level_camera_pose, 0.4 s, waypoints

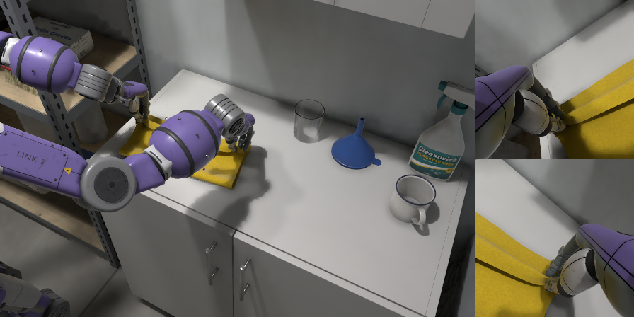R -5 814 788, -1 100 0, 36 0 93, 1, tips 15 38 125, 21 54 125, 4 53 126, -12 47 121. L -259 813 895, 4 100 4, -42 5 -91, 0, tips 15 -39 125, 21 -54 126, 4 -53 125, -12 -47 122. Camera 872, 0 74 67, 100 0 0
R499703447499600500536500593001t500500500i500500500m500500500r500500500 L435703474504600504458505409000t500500500i500500500m500500500r500500500

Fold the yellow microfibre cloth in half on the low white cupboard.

R501709453500600500537500593000t501514496i500493498m500496498r500500501 L438709479507600505457507410000t501484495i499509497m500503498r500499500
